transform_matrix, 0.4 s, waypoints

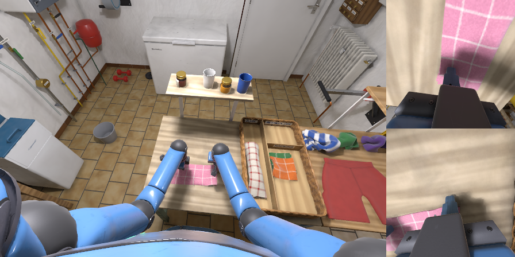R 522 -80 20, 21 0 -98, 0 -100 0, 0. L 473 110 19, 0 0 -100, -100 0 0, 0. Base. Head 6 54. Camera 103 7 918, 58 6 -81, 10 -99 0
right matrix: 0.978 -0.003 0.206 0.522 -0.003 -1.000 -0.002 -0.080 0.206 0.001 -0.979 0.020; gripper: 0.000
left matrix: 0.000 -1.000 -0.002 0.473 -1.000 0.000 0.000 0.110 0.000 0.002 -1.000 0.019; gripper: 0.000
base: 0.000 0.000 0.000
head: 0.100 0.946

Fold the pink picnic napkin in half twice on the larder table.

right matrix: 0.978 -0.003 0.207 0.522 -0.003 -1.000 -0.002 -0.080 0.207 0.001 -0.978 0.018; gripper: 0.003
left matrix: 0.000 -1.000 -0.001 0.473 -1.000 0.000 0.000 0.110 0.000 0.001 -1.000 0.016; gripper: 0.003
